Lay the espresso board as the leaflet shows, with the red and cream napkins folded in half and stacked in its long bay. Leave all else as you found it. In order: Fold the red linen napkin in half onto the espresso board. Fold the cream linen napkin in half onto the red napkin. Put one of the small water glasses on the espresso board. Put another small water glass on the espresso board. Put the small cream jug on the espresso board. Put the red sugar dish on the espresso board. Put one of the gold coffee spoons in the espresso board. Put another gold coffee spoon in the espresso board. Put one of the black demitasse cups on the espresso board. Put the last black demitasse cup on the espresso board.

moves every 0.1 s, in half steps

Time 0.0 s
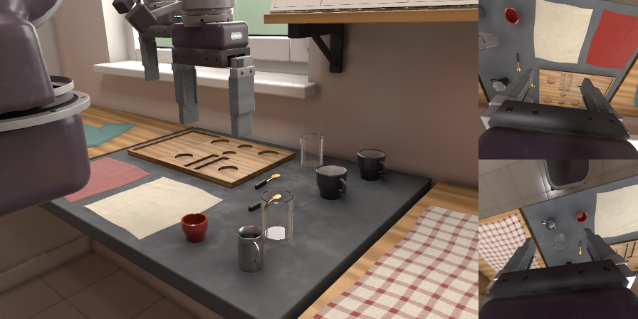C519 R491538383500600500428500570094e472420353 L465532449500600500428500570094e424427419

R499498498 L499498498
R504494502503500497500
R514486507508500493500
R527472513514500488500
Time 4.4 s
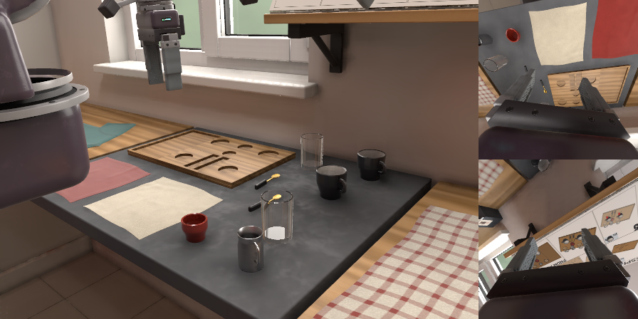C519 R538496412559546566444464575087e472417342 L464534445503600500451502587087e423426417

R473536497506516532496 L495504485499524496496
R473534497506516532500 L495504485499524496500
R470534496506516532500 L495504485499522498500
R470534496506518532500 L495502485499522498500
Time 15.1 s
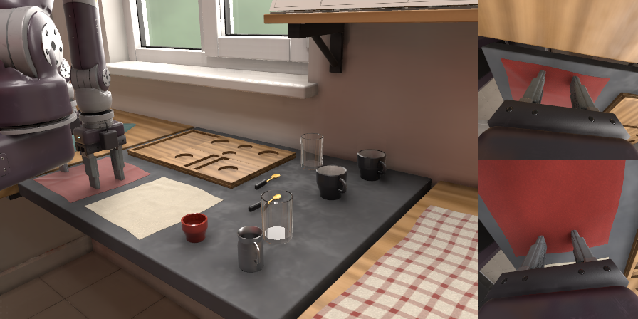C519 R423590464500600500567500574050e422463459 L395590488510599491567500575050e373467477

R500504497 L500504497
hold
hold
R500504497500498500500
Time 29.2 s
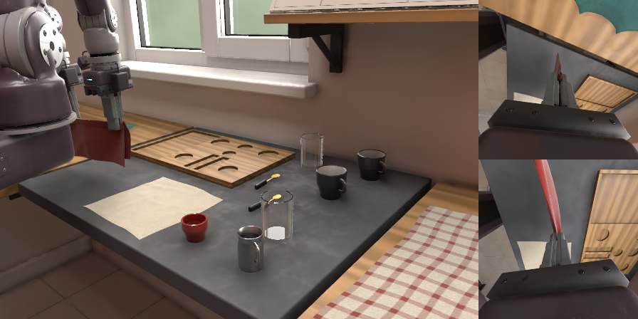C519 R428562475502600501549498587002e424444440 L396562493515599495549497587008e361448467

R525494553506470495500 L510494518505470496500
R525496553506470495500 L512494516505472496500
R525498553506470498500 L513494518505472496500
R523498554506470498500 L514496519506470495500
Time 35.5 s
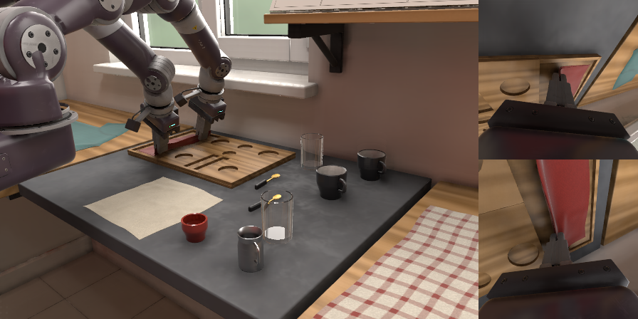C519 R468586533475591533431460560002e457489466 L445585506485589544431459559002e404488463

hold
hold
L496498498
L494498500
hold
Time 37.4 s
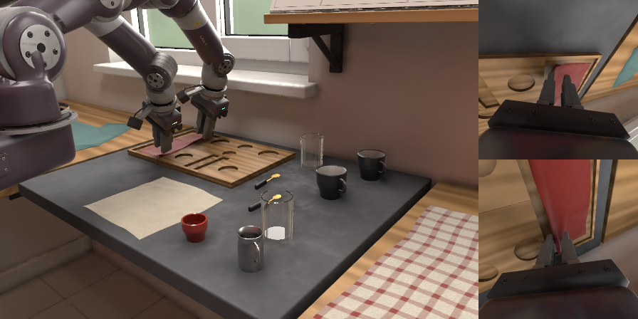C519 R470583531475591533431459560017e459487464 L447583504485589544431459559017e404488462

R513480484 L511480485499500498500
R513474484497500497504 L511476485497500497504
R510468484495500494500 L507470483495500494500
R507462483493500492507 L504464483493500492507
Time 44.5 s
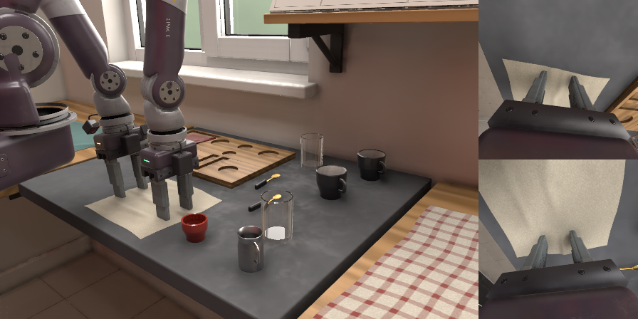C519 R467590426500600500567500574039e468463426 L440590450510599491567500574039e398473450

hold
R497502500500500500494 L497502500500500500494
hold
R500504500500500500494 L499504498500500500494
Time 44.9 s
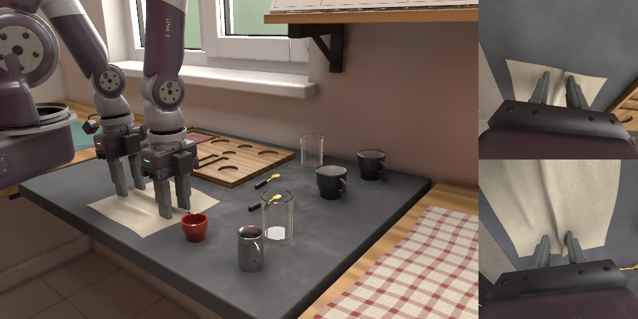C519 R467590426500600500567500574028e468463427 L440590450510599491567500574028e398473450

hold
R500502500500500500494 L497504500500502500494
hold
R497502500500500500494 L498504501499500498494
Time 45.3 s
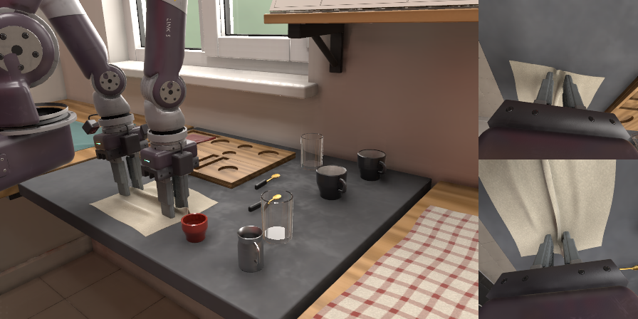C519 R467590426500600500567500574017e468463426 L440590450510599491567500574017e398473450

hold
R497502500500500500494 L497502500500500500494
hold
R500504500500500500497 L497504500500500500496
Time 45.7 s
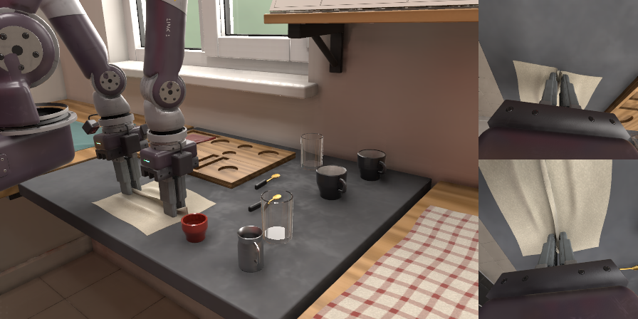C519 R467590426500600500567500574007e468463426 L440590450510599491567500574006e398473450

hold
R498502501500500500497
hold
L497504500500500500495
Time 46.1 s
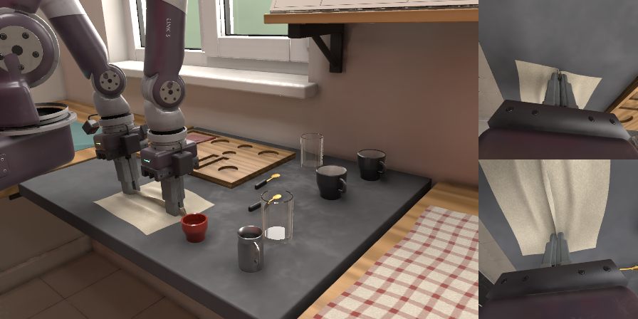C519 R467590426500600500567500574002e468463426 L440590450510599491567500574006e398473450

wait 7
R500504500
hold
R500502500
hold
hold
hold
hold
hold
hold
L497504500
hold
hold
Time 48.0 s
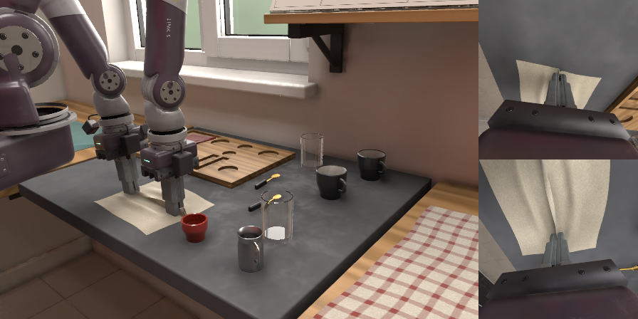C519 R467590426500600500567500574002e468463426 L440590450510599491567500574002e398473450

hold
hold
hold
R498504501
hold
R500502500
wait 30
R499498498 L497498500
R499492498 L497490500500498500500
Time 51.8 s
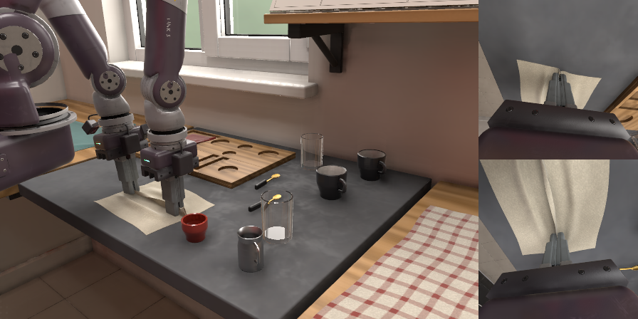C519 R467590426500600500567500574002e468463426 L440590450510599491567500574002e398473450

R497482500 L498482501
R497474500 L496474501
R497468500 L496468501
R497464500 L497464500
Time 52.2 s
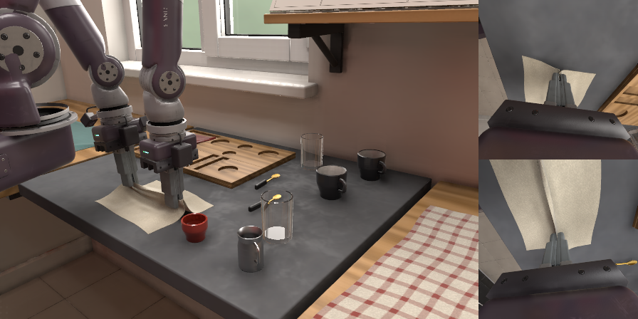C519 R467585426500600500567500574002e465458424 L440584450511599491566500575002e396469449

R498464501 L497466500498500501500
R498466501e485468492 L497466500e494492500
R498466501e480470489 L497466500e485480497
R497468503e469474482 L497466503e486478496
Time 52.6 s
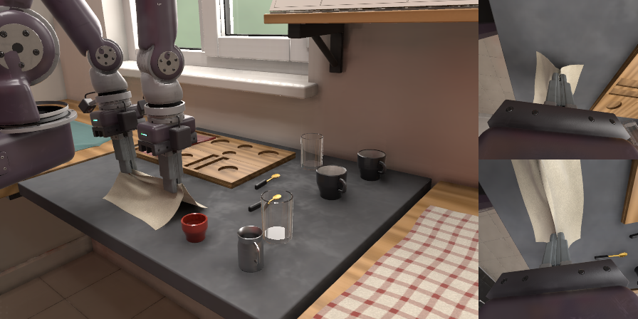C519 R467578426500600500567500574002e460451422 L440578450510599490566501575002e392465449

R498468504500498500500e462476480 L497466503e486480499
R498464507 L497466505500498500500e486480499
R498464513502496499500 L497466508502496499500
R499464517502494499500 L496466511502494499500
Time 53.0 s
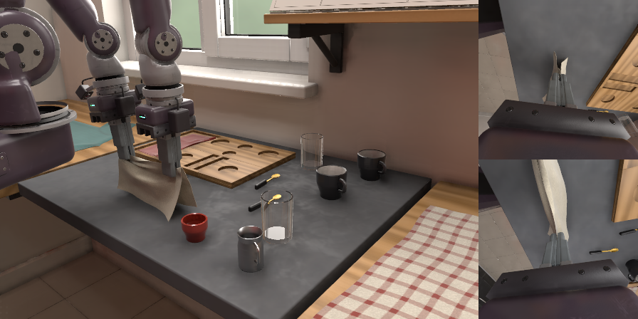C519 R467571427500600500566500575002e452445419 L440571451511599491566500575002e389460449

R497466521499492498500 L492468512500492500500
R495470525499490498500 L487472516500490500500
R495476531502488499500 L487478519502488499500
R495482534503486497500 L487482519503488497500
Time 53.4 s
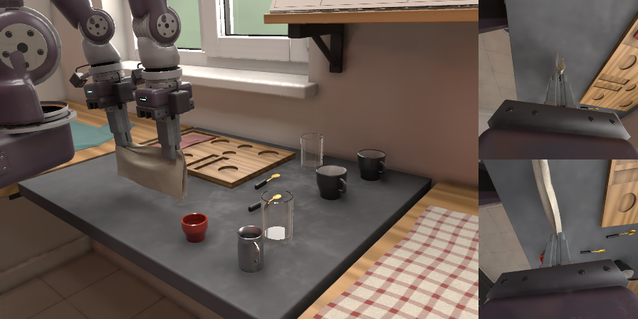C519 R466564433502600501560499580002e446441418 L438564455512599492560499580002e385456450

R495490536502486499500 L486488523503486497500
R494492545502484499500 L482492529502482496500
R495492555503480497500 L481494533502480496500
R494494561506478498500 L480494538503478497500
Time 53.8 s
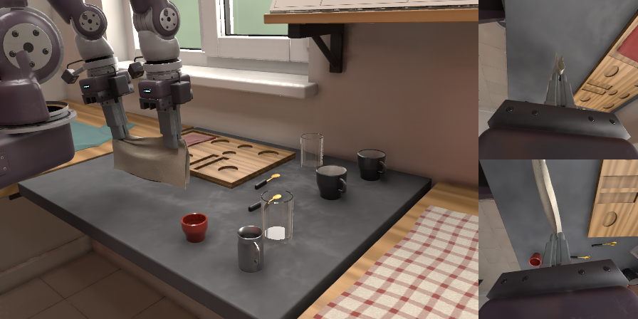C519 R466562441503600502551497586002e444441422 L435562460515599495551497586002e381453452

R492496568506474498500 L480494541504476499500
R490496574506472498500 L481494543506474498500
R489496579506472498500 L480496544505472496500
R487496580506472498500 L478496545505470496500
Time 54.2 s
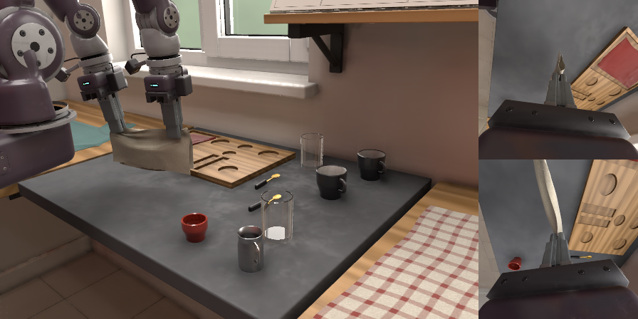C519 R465562456504600505534494594002e442443428 L432561469518598501534493594002e378452455

R488498584507470496500 L480494547506468498500
R490498586507468496500 L482494547507470499500
R488496587509468498500 L484494546507470499500
R487496586507470499500 L485494547509470498500
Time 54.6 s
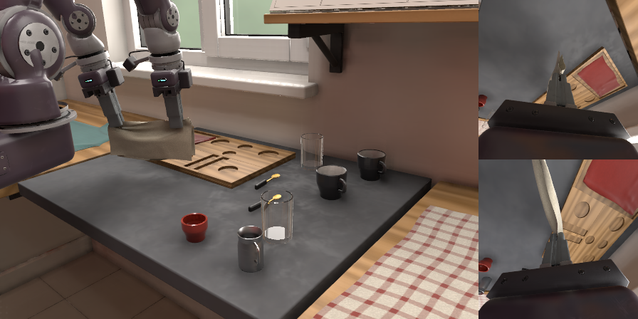C519 R462561477505599511509489599002e441446437 L427560480519598509509489599002e376451457

R488498581507470499500 L488496545509470498500
R491500579508470501500 L491498542507470499500
R492498576510472499500 L494500539507472499500
R492498573509472498500 L496500538507472499500
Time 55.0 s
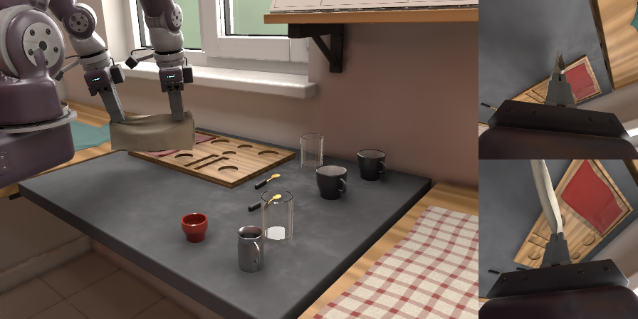C519 R460561494502599516487484598002e441451444 L426560490517597518487484598002e375452459

R491498572507472499500 L496500538507472499500
R489500573508472501500 L496498538508472501500
R488500574510472502500 L499500538508472501500
R489500573510472502500 L500500540508472501500
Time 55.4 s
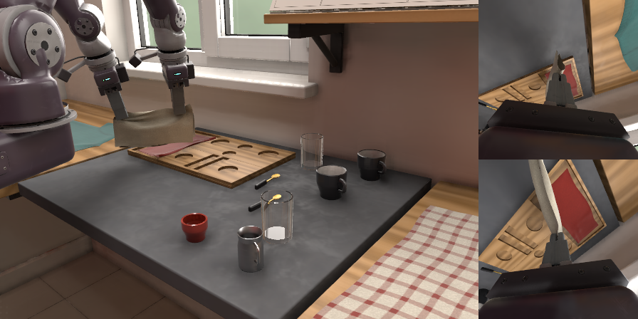C519 R459561508499598520470480593002e442456452 L425561497513596525469480593002e377454461

R489502573508472501500 L503502540508472501500
R489502573508472501500 L501504538508474501500
R489504570510470502500 L503506540510472502500
R489506570511470504500 L504506539508472503500
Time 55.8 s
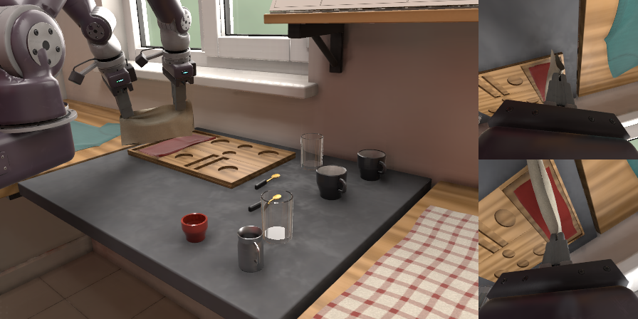C519 R456562526492596525449475582002e442464459 L426562507505594533449474582002e380459464

R488508569510472505500 L507506539508472503500
R488506566508472503500 L508506540508472503500
R490506559508474503500 L509506535507476502500
R492506549508478503500 L508504528507480502500
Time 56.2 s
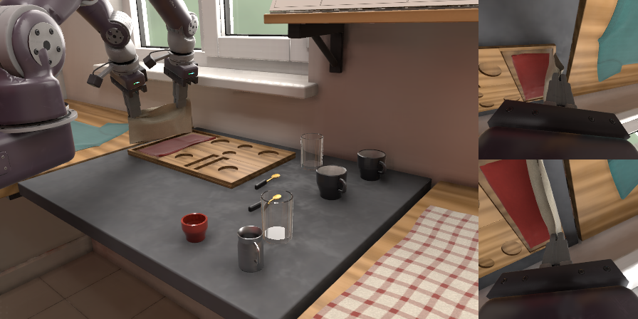C519 R454564540484595527434469569002e444476466 L428564516495592538434469568002e386465468

R495504536507484502500 L506502522507484502500
R495502525504490502500 L505500515504488502500
L501500507
R498498504503498500500
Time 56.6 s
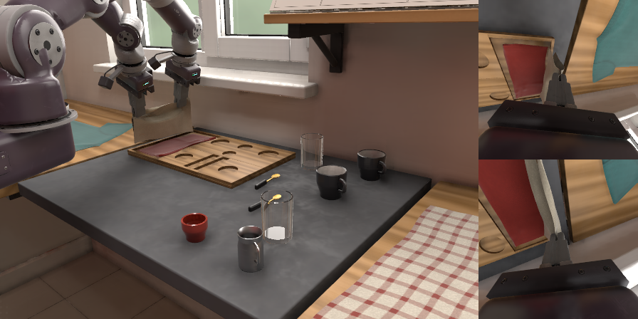C519 R453565546480594528429466562002e445482469 L430564520490591540429466561002e388468469

L499498498
hold
hold
hold
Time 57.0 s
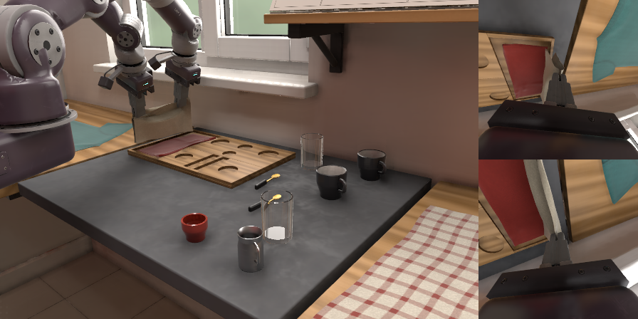C519 R453565546480594529429466561002e445482469 L430564520490591540429466561002e388468469

hold
hold
hold
hold
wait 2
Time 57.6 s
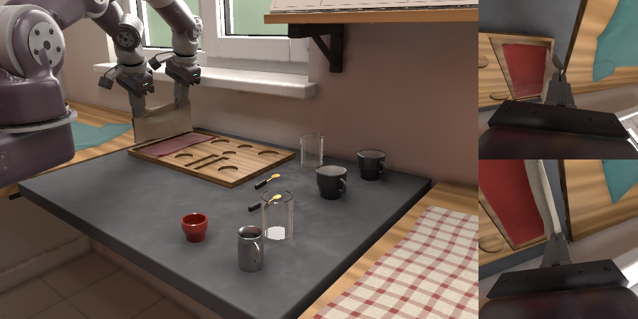C519 R453565546480594529429466561002e445482469 L430564520490591540429466561002e388468469

R494500500 L493502498
R492502499 L489504499
R493504501 L490504501
R496504501 L494506500
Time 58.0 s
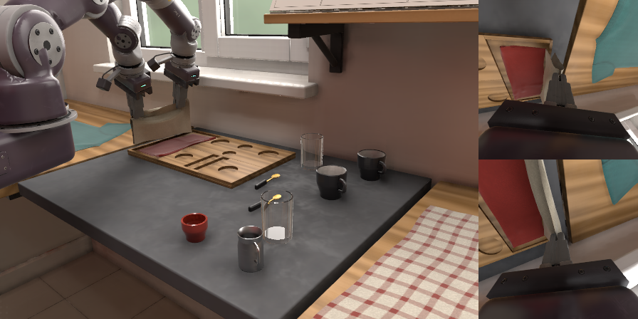C519 R452566547480594529429466562002e444483470 L428565520490591540429466561002e388468470

R502508496 L502510496
R509508492501500502500 L508510491501500502500
R515506487 L514506485
R517506483501500502500 L517504483503500500500
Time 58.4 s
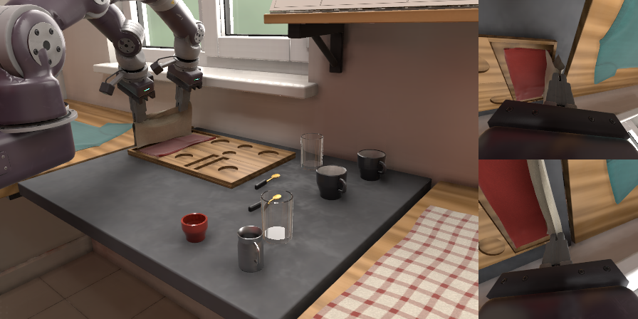C519 R455568545479593529429465561002e446483469 L431567518490591540429465561002e390470469

R515508484 L515508484
R514510485 L514512485
R514514485503500500500 L514514485500500500500
R515516484 L514516485501500502500
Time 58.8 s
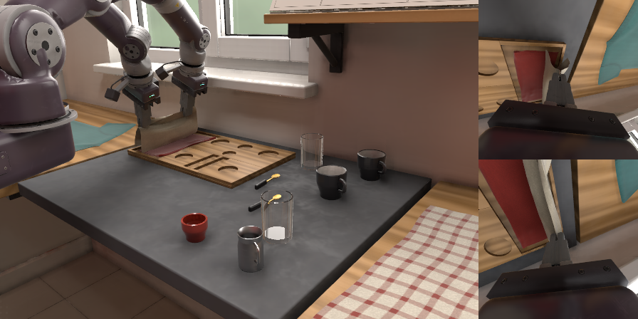C519 R458571542478593531430464561002e448483468 L434570515489590541429464561002e392473468

R515516484501500502500 L514518485
R514516485 L514520485501500502500
R511518485501500502500 L514518485501500502500
R511518485 L514518485501500502500
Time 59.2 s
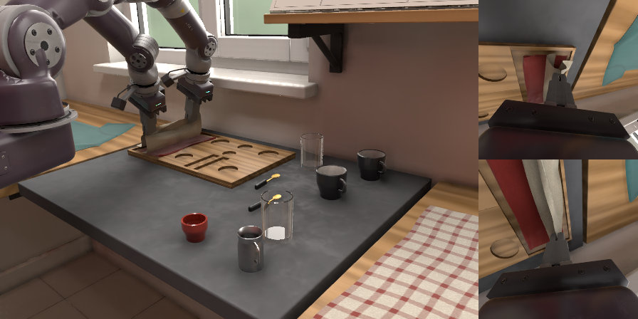C519 R461574539477592531430462561002e451484467 L437574512488590542430462561002e396477466

R513518484501500502500 L513518484501500502500
R514518485501500502500 L513518484
R514518485501500502500 L514518485503500500500
R514520485501500502500 L514520485
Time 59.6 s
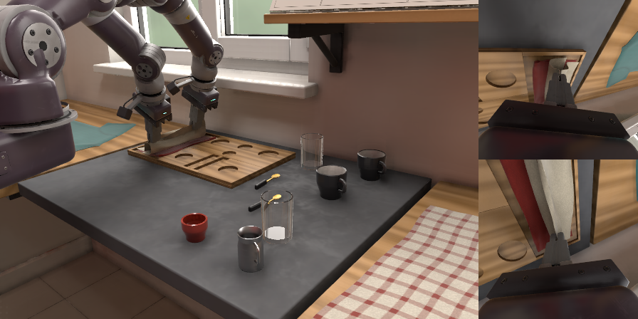C519 R464579536476592532430461560002e454486466 L440579509486589543430460560002e399482465

R514520485 L512520487501500502500
R512518487503500500500 L511518488
R509514489 L509514489
R508510491 L508510491
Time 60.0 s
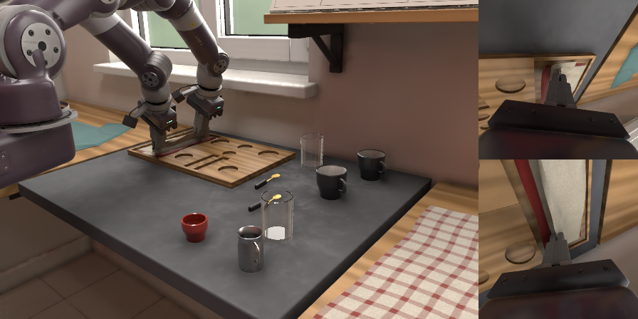C519 R467584534475591533431460560002e456488465 L444583507486589544431459560002e402487464

R505506493500500500500 L505506493
R502502496 L500502494
L499500496
hold
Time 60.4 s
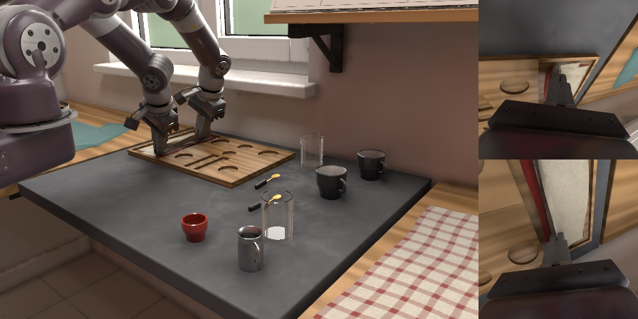C519 R468584533475591533431459560002e457489465 L445584506486589544431460560002e403488463

hold
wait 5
R496494501 L496496501
R493490504 L491492502498498501500
R488482508 L485484507
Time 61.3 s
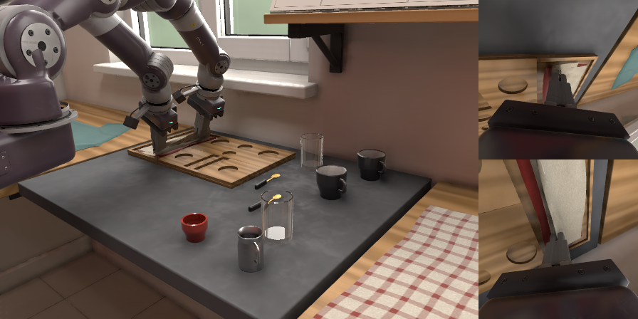C519 R468584533475591533431459560002e456488465 L444584506485589543431460560002e403487463

R484476512 L484476512
R479470516 L479472516498500501500
R476468518499500498500 L474470519
R473466521 L473466521499498498500
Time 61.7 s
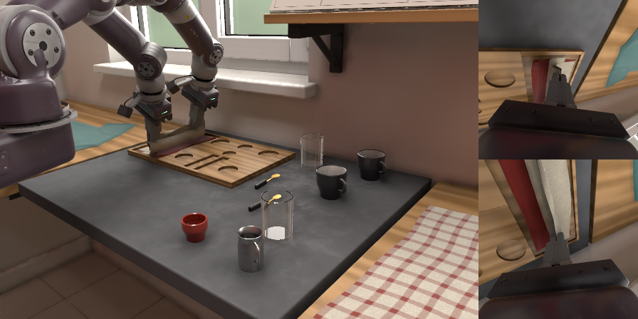C519 R463577537476591532431460560002e453486466 L440578510485589542431460560002e400482465

R474466522499500498500 L473466521
R473466521499500498500 L474466519499500498500
R473466521499500498500 L476466518
R474468519500500497500 L473468518
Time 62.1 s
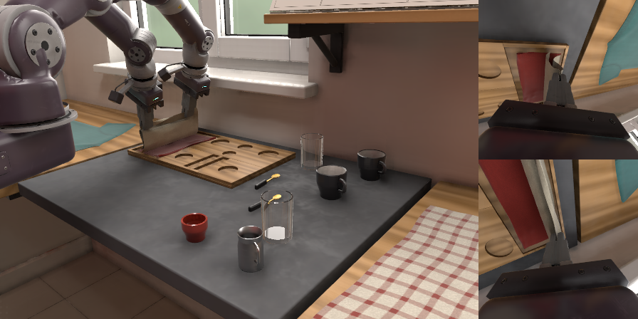C519 R458570542477592531430462561002e449483467 L435571515486590541430462560002e395475467

R474470519500500497500 L472470519499498498500
R474474519 L473474521
R475480517 L476480521
R481484514 L480484517
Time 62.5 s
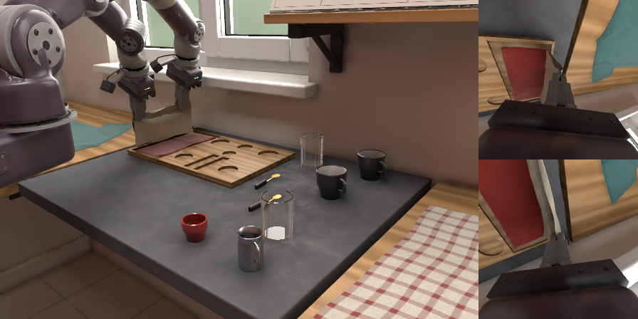C519 R453566546478592531430463561002e446482469 L429566520487591540430463560002e390470469

R482486513 L484488512
R485492510 L485492507
R488496508 L487496506
L493496504
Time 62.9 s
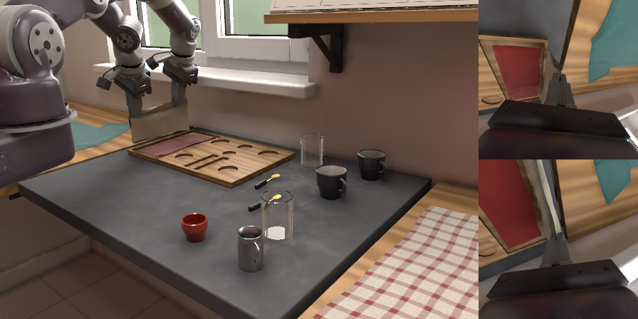C519 R450564549478592531430463561002e444483470 L427565521487590541429463560002e388469470

L496498501
R499498498
hold
hold
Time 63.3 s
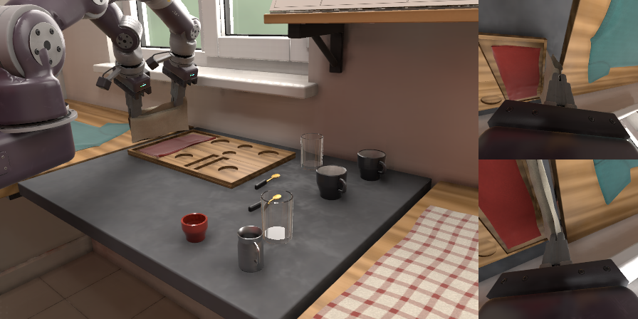C519 R450564549478592531430462561002e444483470 L427565522487590541429463560002e388469470

hold
hold
hold
hold
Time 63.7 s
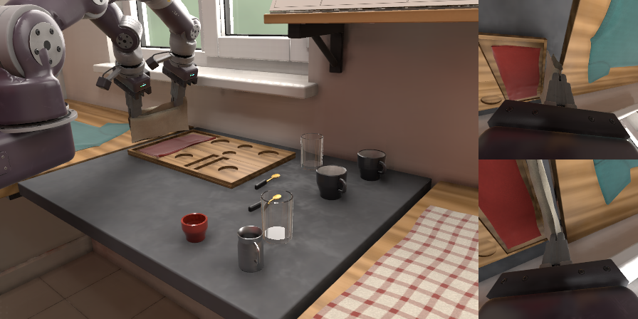C519 R450564549478592531430462561002e444483470 L427565522487590541429463560002e388469470

hold
hold
hold
hold
R497504497 L497500497
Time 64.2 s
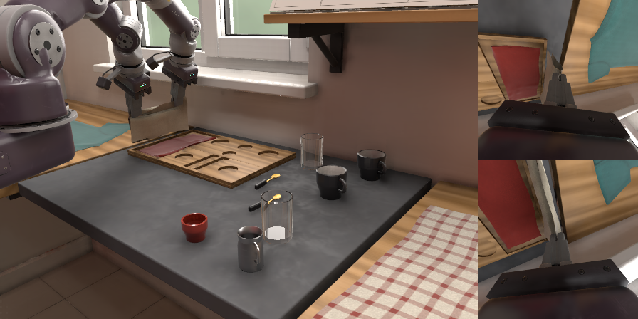C519 R450564549478592531430462561002e444483470 L427565522487590541429463560002e388469470

R497508497 L496502495
R497510497 L497506497
R499508498500500500500 L499510496
R500508497 L500510497
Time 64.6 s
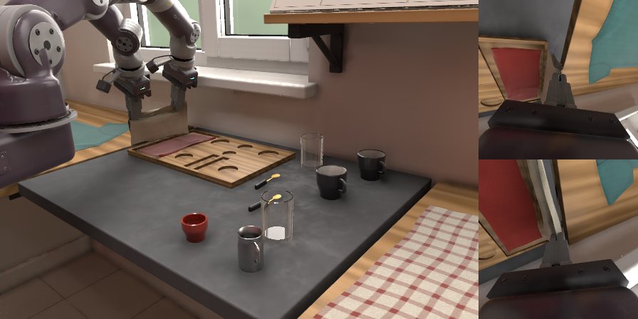C519 R450567548477592531430463561002e444484470 L427567521487590541430462560002e388469470

R502508496 L502510496
R503510495 L503508492
R506508492 L505508490
R509506489 L508508491
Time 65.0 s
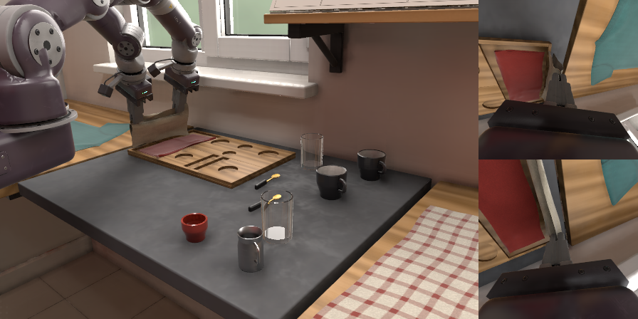C519 R451569547477592531430462561002e445485470 L428569520486590541430462560002e390471470

R509506489 L509508489
R511506488 L511508488
R511508485 L511508488
R513510484 L514508485
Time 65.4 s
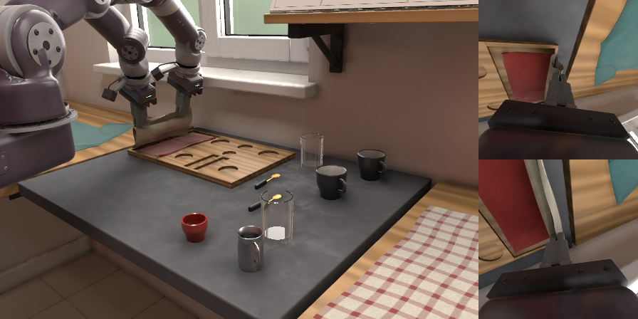C519 R454571545478592531430462561002e446484469 L430571518486590541430462560002e392473469

R514510485 L514510483
R517512486 L513512484
R515514484 L514512485
R515516484 L515514484
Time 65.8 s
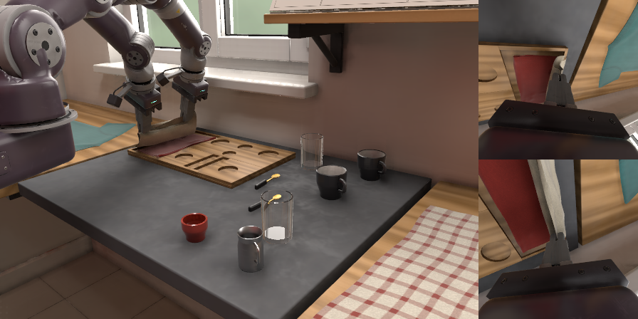C519 R458574542477592531430462561002e449485468 L434574514486590541430462560002e394476468

R515516484 L515516484501502502500
R517514483501500502500 L515516484
R517514483 L515514484503500500500
R515514484 L515514484
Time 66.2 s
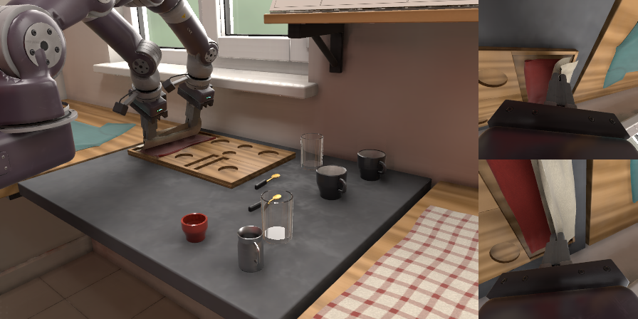C519 R461578539477592532430461560002e451486467 L437577512486590542430461560002e398480466

R515514484 L518514484500500500500
R515514484501500502500 L517516483
R515514484 L515516484501500502500
R514514485501500502500 L514514485
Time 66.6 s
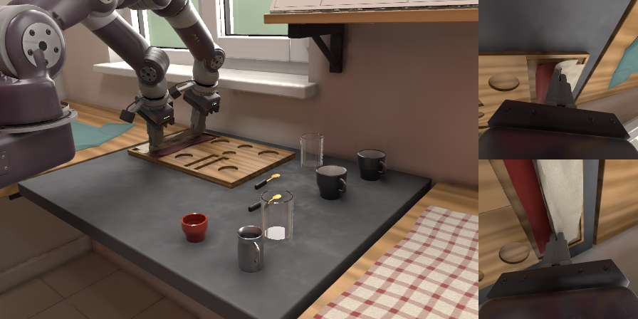C519 R465582535476591532431460560002e454487466 L442582508484589542431460560002e401485465

R512514487 L512512487
R509510489 L509510489
R508506491 L506506492
R505504493 L502504493
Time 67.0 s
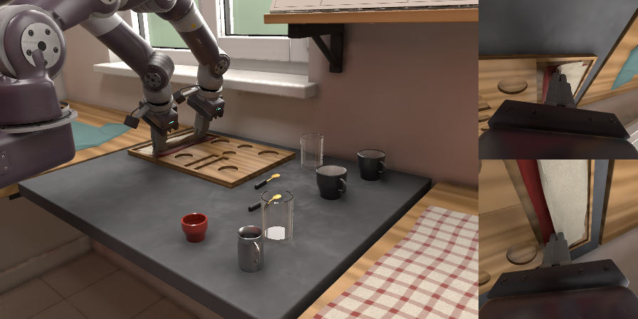C519 R468584533475591533431460560002e456489465 L444584506484589542431460560002e403488464

R503502495 L500502494
L500500497
L499498498
hold
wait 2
